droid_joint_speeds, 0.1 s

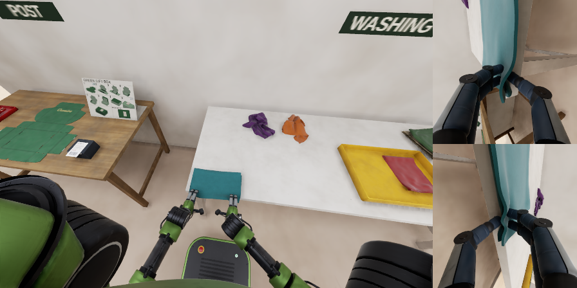R joints -51 -23 108 -18 -72 55, 387 -43 14, 88 -1 -47, 47 -1 88, 5, tips 0 -12 144, 12 10 146, -12 10 147. L joints -13 -35 115 -3 -58 10, 385 173 15, 88 -8 -46, -46 4 -89, 4, tips 0 11 146, 12 -10 148, -12 -10 148. Torso joints 642. Base. Head 8 52. Camera 105 11 861, 61 9 -79, 14 -99 0

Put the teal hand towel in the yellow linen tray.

[0.01, -0.03, 0.15, 0.01, -0.11, -0.04, 1.00, 0.000, 0.000, 0.000, 0.000, 0.000, 0.000, 0.000, 0.000, 0.000, 0.10, -0.01, 0.13, 0.09, -0.19, -0.14, 1.00, 0.000, 0.000, 0.000, 0.000, 0.000, 0.000, 0.000, 0.000, 0.000, -0.001, 0.000, 0.000, 0.00, 0.00, 0.00]
